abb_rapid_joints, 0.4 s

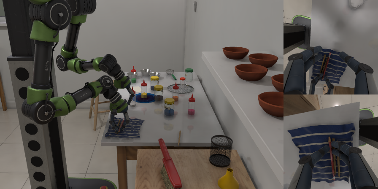R joints -53 -22 120 -34 -77 -125, 297 -46 25, 0 -6 -100, -100 3 0, 3, tips 0 -11 146, 12 10 147, -12 10 147. L joints -35 -32 136 -27 -75 -136, 292 131 86, 0 0 -100, 99 16 0, 44, tips 0 31 145, 12 -30 146, -12 -30 146. Torso joints 618. Base. Camera 507 -1347 728, -7 93 -37, 100 7 -1
T_ROB_R: MoveAbsJ [-52.6,-22.0,120.0,-34.4,-76.5,-125.4], vmax, fine, tool0;
T_ROB_R: g_MoveTo 3.5;
T_ROB_R: Set_thumb [0.0,-11.0,145.8];
T_ROB_R: Set_index [11.5,9.6,146.9];
T_ROB_R: Set_middle [-11.5,9.6,146.7];
T_ROB_L: MoveAbsJ [-35.2,-32.1,136.4,-27.5,-75.1,-135.6], vmax, fine, tool0;
T_ROB_L: g_MoveTo 44.1;
T_ROB_L: Set_thumb [0.0,31.2,145.2];
T_ROB_L: Set_index [11.5,-30.3,146.5];
T_ROB_L: Set_middle [-11.5,-29.7,146.4];
Set_torso [617.7];
Set_base [0.0,0.0,0.0];

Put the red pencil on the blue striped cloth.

T_ROB_R: MoveAbsJ [-52.6,-22.0,119.9,-34.5,-76.5,-125.4], vmax, fine, tool0;
T_ROB_R: g_MoveTo 13.3;
T_ROB_R: Set_thumb [0.0,-15.2,145.9];
T_ROB_R: Set_index [11.5,13.6,147.0];
T_ROB_R: Set_middle [-11.5,14.4,146.7];
T_ROB_L: g_MoveTo 44.4;
T_ROB_L: Set_thumb [0.0,31.3,145.2];
T_ROB_L: Set_index [11.5,-30.5,146.5];
T_ROB_L: Set_middle [-11.5,-29.8,146.5];
Set_base [0.0,-0.1,0.0];
